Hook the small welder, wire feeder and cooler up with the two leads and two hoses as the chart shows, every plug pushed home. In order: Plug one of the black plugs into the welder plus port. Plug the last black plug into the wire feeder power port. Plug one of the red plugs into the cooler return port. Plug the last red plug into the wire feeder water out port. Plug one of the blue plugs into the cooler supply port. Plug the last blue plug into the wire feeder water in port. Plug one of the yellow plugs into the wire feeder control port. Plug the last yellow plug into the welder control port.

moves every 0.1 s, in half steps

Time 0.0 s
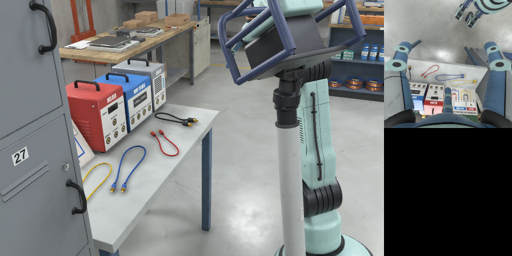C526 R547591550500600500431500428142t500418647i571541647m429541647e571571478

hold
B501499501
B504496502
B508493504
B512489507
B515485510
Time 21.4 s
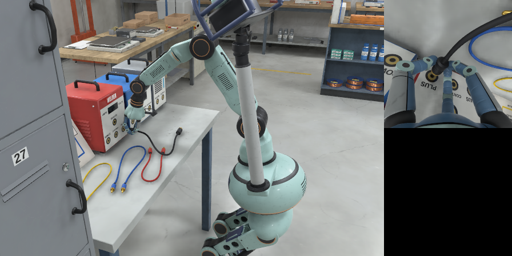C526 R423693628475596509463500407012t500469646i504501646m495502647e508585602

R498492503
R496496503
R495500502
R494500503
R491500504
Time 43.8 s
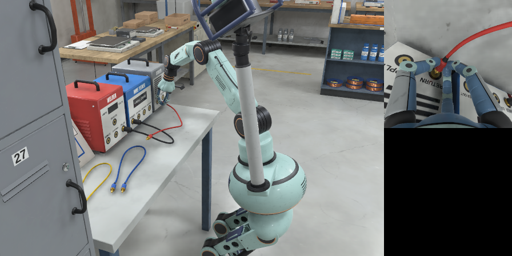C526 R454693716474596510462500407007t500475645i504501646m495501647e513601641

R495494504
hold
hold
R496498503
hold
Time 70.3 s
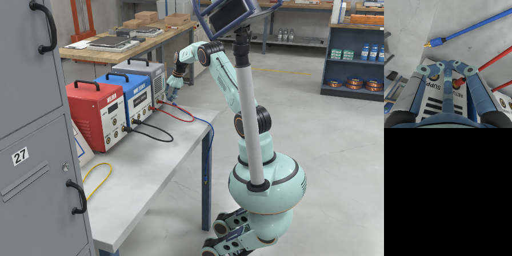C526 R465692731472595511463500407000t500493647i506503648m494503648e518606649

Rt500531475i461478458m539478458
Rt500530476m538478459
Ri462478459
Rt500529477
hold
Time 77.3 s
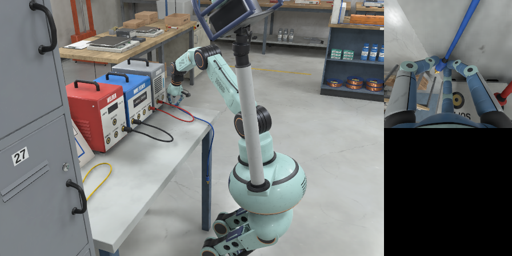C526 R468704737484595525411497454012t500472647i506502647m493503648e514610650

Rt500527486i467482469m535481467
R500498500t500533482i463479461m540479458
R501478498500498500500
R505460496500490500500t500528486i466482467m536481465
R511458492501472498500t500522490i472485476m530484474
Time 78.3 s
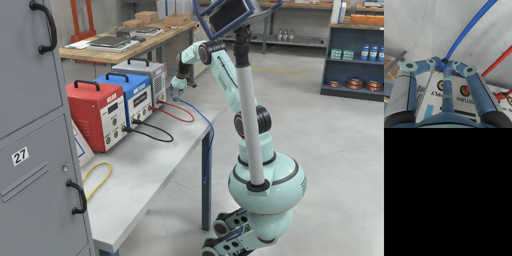C526 R472694731477596516443500418008t500474645i504502646m495501647e519603647

R486490483500460500500t500525488i469483471m533482469
R468496496501472503500t500521490i472485475m531484473
R465500505500486500500
R473500508500496500500
R485500506
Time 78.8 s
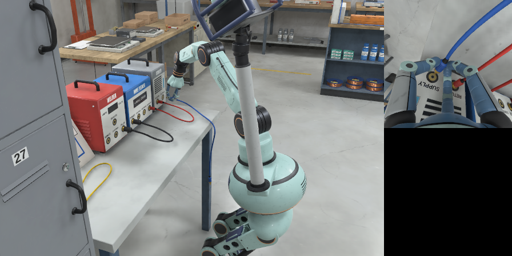C526 R466692730474596510463500407008t500474645i504502646m495502647e518606649

hold
hold
hold
hold
hold
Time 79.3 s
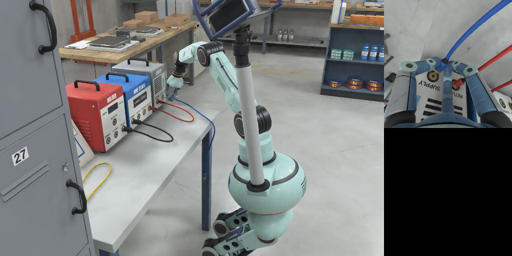C526 R466692730474596510463500407008t500474645i504502646m495502647e517606649

hold
hold
hold
hold
hold
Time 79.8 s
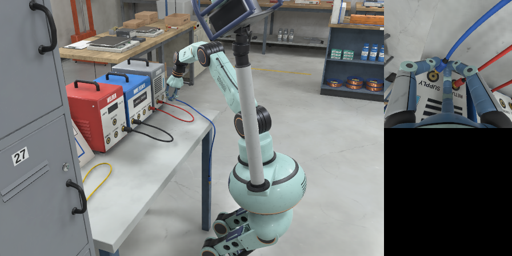C526 R466692730474596510463500407008t500474645i504502646m495502647e517606649

hold
hold
hold
hold
hold
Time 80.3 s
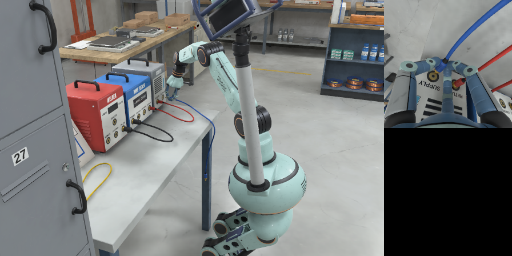C526 R466692730474596510463500407008t500475645i504502646m495502647e517606649

hold
hold
hold
hold
hold
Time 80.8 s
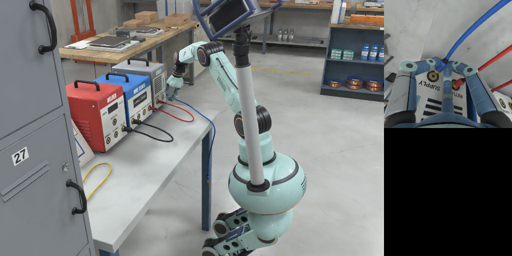C526 R466692730474596510463500407008t500475645i504502646m495502647e517606649

hold
hold
hold
hold
hold
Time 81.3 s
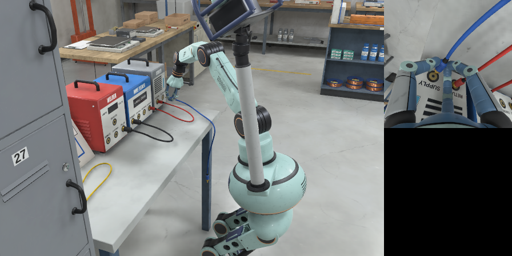C526 R466692730474596510463500407008t500475645i504502646m495502647e517606649

hold
hold
R491502504
R482502508
R482502508
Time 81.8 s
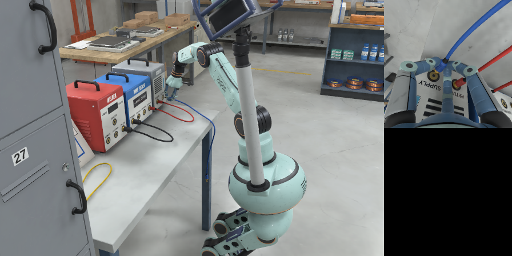C526 R464693731474596510463500407008t500475645i504502646m495502647e517608650

R484502507
R485500506
R486498504
Ri472484475
Rt500523489i470483473m532483471
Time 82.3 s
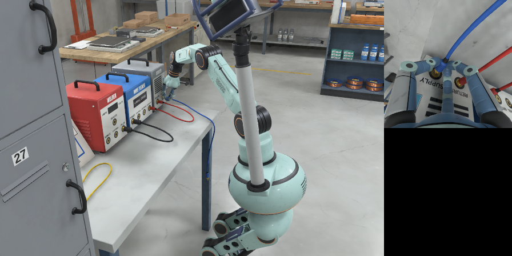C526 R461693732474596510463500407008t500475645i504502646m495502647e515611651

Rt500526487i467482468m535481466
Rt500529484i465480463m538480461
Rt500530483i464480461m539479459
hold
hold
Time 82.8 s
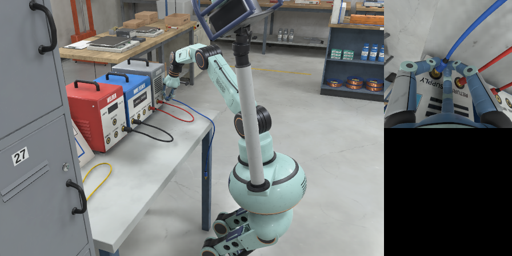C526 R461693732474596510462500407007t500475645i504502646m495502647e515610651

hold
hold
hold
hold
hold
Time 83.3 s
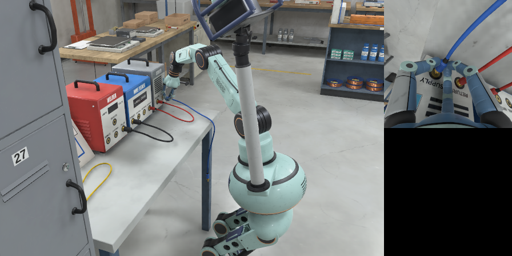C526 R461693732474596510462500407007t500475645i504502646m495502647e515610651

hold
hold
hold
hold
hold
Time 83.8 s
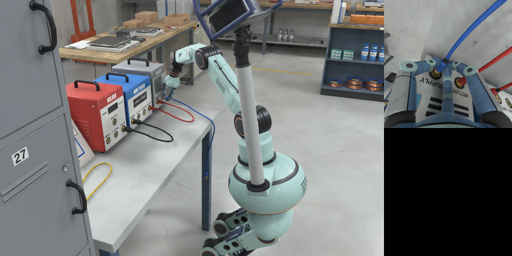C526 R461693732474596510462500407007t500475645i504502646m495502647e515610651

hold
hold
hold
hold
hold
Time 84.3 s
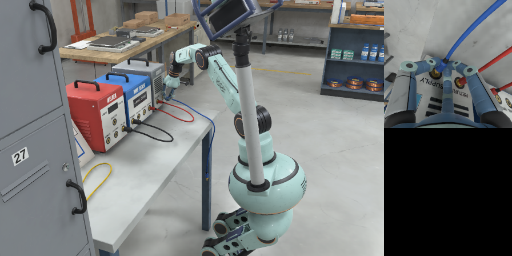C526 R461693732474596510462500407007t500475645i504502646m495502647e515610651

R497498501508498518500
R495498502514498533500
R494494503511500525500
R487494507
R483496506
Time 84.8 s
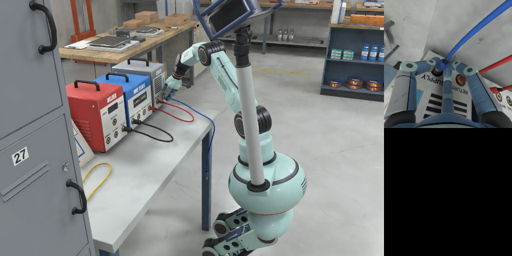C526 R459692733460590516463500407007t500475645i504502646m495502647e518606649

R480496507m538479459
R479496509
R476496510
R480496507
R483498506
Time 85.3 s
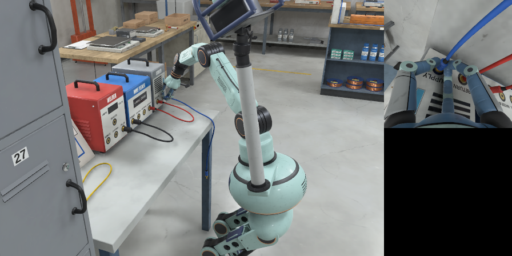C526 R458692734461590516462500407007t500475645i505502646m497502647e517607650

R489498503
R496498500
R501500498
R502500497
hold
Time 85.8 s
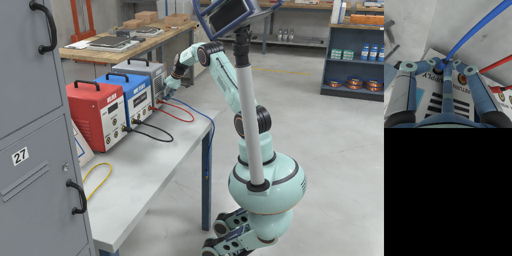C526 R458692734460590516463500407007t500475645i505502646m496502647e518606649

R501500498
hold
hold
Rt500492500i494497496m508496493
Rt500486500i501501500m499501499
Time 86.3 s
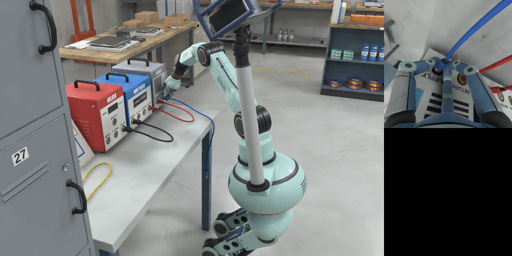C526 R458692733460590516463500407011t500471645i505501646m495501647e518606649

Rt500483499i500502499
Rt500490500m501502499
Rt500501501i499501499
Rt500507502
hold
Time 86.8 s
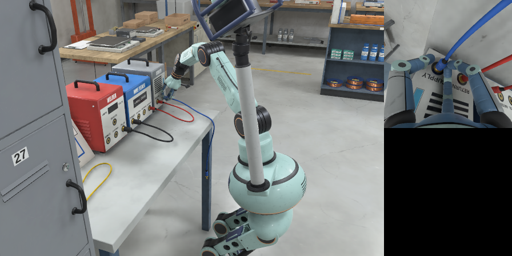C526 R458692733460590517463500407018t500464646i507503646m493503646e518606649

hold
hold
hold
R511484488
R527468472
R547458449
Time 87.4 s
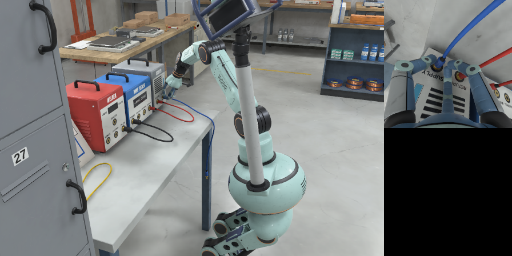C526 R461689731459590517463501407017t500466646i507503646m493503646e520601646

R562460430497502501500
R575464419487512502500
R586472415478522502500
R594480422475530504500
R599484429472536505500
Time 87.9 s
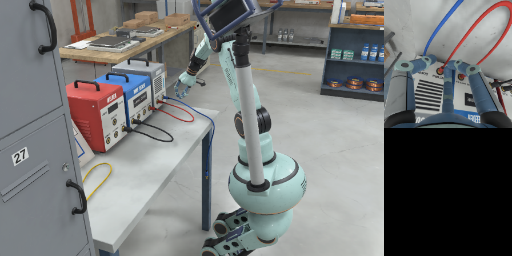C526 R482680710459590513450489414017t500466646i507503646m493503646e530584628

R605490440471542507500
R609496449470546508500
R610502456468550512500
R608504462468552512500
R607510468470556513500
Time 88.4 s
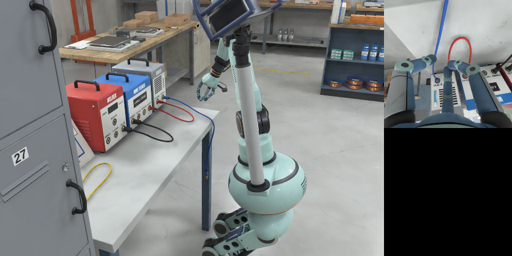C526 R511679696454588508422463450017t500466646i507503646m493503646e540576619

R604516474469558515500
R602522474467558518500
R596528476466558520500
R593538477465560522500
R586546477464558523500
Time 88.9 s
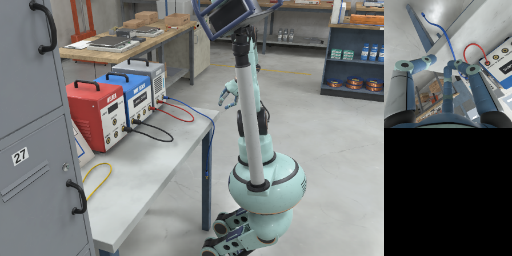C526 R537685689443581511419442511017t500466646i507503646m493503646e550576622

R576556479462556527500
R566566480461554529500
R557576479457552531500
R547584481456550533500
R538592482458548534500
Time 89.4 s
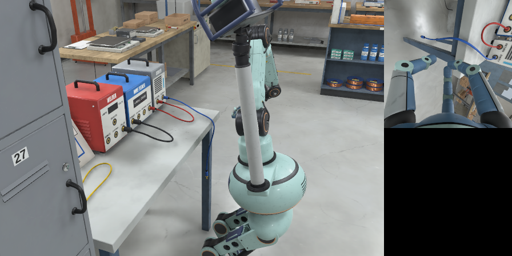C526 R554704684427567515458440568017t500466646i507503646m493503646e569587641

R528596483458544534500
R517602486458540534500
R509610489458540534500
R502612492462536531500
R496616495463534530500
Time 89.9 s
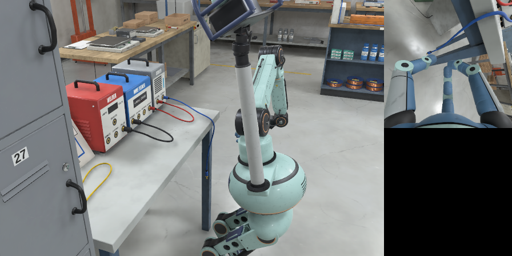C526 R558732681415548522505466594017t500466646i507503646m493503646e590617661

R489618499466528527500
R482622504470524525500
R477622508475518520500
R473626512480514516500
R466622515486508513500
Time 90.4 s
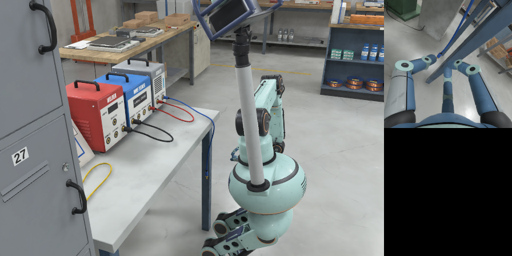C526 R553764682411536528528497596017t500466646i507503646m493503646e595657672

R461618517492504509500
R454612520499498506500
R449604522503494504500
R444582522503494502500
R441558520504494500500
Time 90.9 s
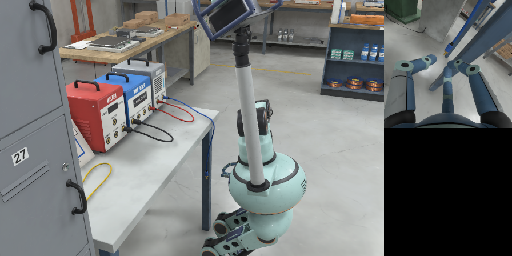C526 R540793687408529524526502597017t500466646i507503646m493503646e582689673

R445536517
R455516514
R474504510
hold
hold
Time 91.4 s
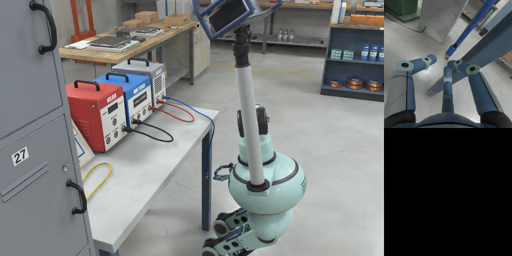C526 R530798690407529523524500597017t500466646i507503646m493503646e573694673

hold
R485492515497500498500
R469486526494500494500
R458488529494500494500
R456494526495500497500
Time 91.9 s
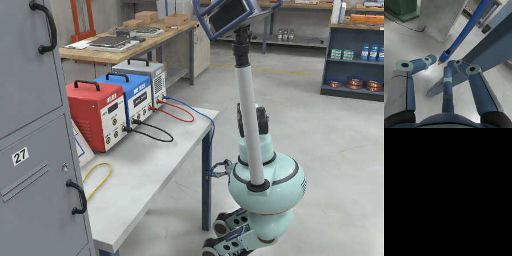C526 R524796695408533522524503597017t500466646i507503646m493503646e567690675

R462498515497500498500
R472500509
R486500504
hold
R500500500
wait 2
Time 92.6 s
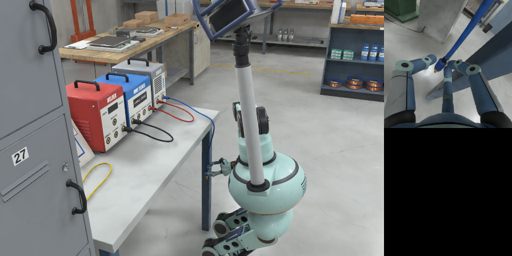C526 R519796696409534522524504597017t500466646i507503646m493503646e562689676

R497502501
R495504504
R496504503
hold
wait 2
Rt500505500i497499501m504499500
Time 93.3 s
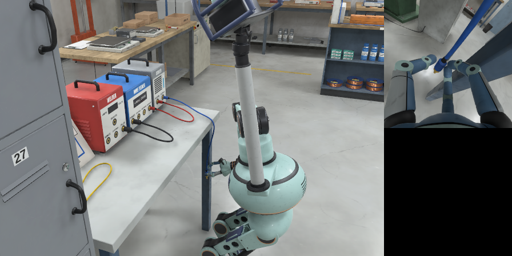C526 R518796697409534522524504597017t500466646i507503646m493503646e561690676

hold
Rt500505500
Rt500505500i497499499
Rt500505500
Rt500511496i483491489m517490489
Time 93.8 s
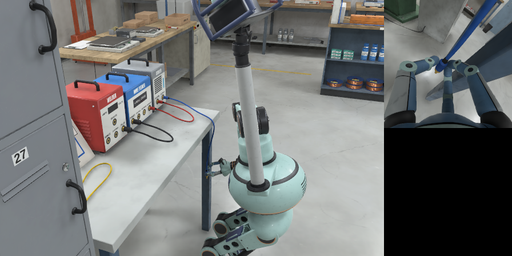C526 R518796697409534522524504597013t500472647i506503648m493504648e561690676

Rt500523489i470483474m531482474
R503500499t500532481i461478459m539478458
R516496495i462479460
R533492491i462479460m539479459
R553484484t500530483
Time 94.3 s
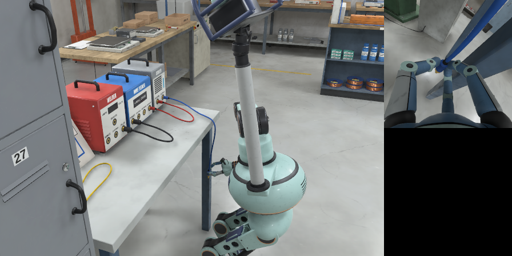C526 R522796696409534522525504597007t500475645i505502647m495502647e564689676

R567476478m538478459
R567466475
R558460475
R544460479
R530466483
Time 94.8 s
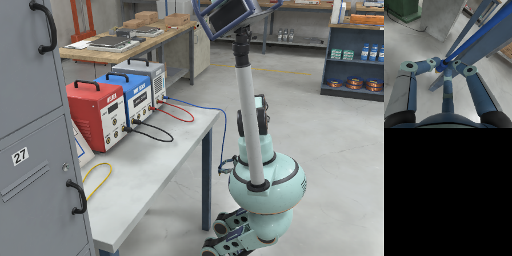C526 R538787690409534522525504597007t500475645i505502647m495502647e579680676

R517480491
hold
hold
hold
hold
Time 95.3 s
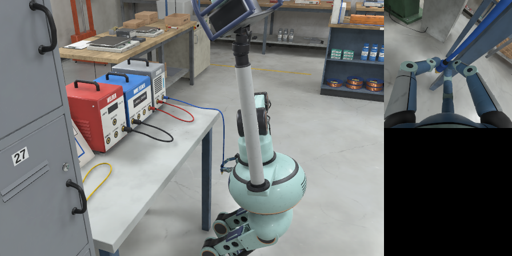C526 R540784688409534522525504597007t500475645i505502647m495502647e581677675

hold
hold
R509482491498502499500
R519462483497504498500
R528440474495504497500
